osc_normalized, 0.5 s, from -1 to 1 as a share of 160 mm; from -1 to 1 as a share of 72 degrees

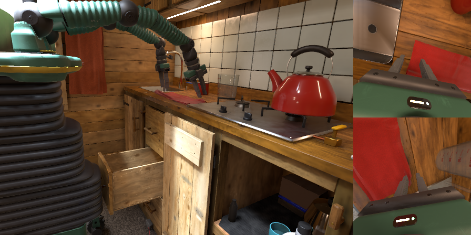R 773 -145 965, 42 4 -91, 91 8 42, 26. L 702 195 970, 16 1 -99, 9 -100 0, 50. Base. Camera 164 -1095 1117, 43 87 -25, 90 -43 4

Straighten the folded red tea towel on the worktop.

[0.005, 0.003, -0.003, 0.000, 0.000, 0.000, 0.52, 0.000, 0.000, 0.000, 0.000, 0.000, 0.000, 0.08, 0.000, 0.000, 0.000]
